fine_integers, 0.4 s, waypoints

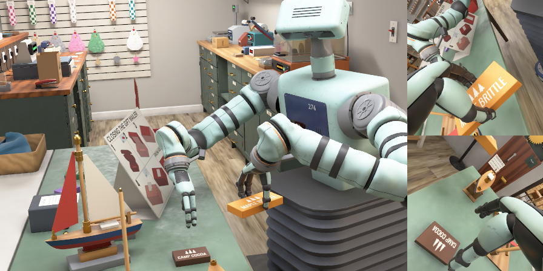R 521 54 126, 0 0 -100, 25 97 0, 81, tips 13 -11 103, 18 89 104, 3 90 105. L 427 223 202, -1 0 -100, -9 100 0, 50, tips 15 -8 105, 17 -70 105, 3 -70 105. Base. Camera 1030 1164 664, -44 -86 -26, -89 46 -4
52144,5417,12627,4014,31157,-59,8060,1280,-1065,10320,1812,8862,10442,346,8987,10490,42684,22260,20198,1366,-31335,20,5000,1463,-775,10454,1738,-7038,10539,284,-7033,10539,0,0,0

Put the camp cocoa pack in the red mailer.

51888,5378,6341,3865,31132,-3,8051,1283,-786,10408,1808,8600,10563,346,8630,10590,42680,22307,20210,1380,-31333,12,3506,1664,-3966,9754,1730,-4947,10240,289,-5936,10338,-10,20,1
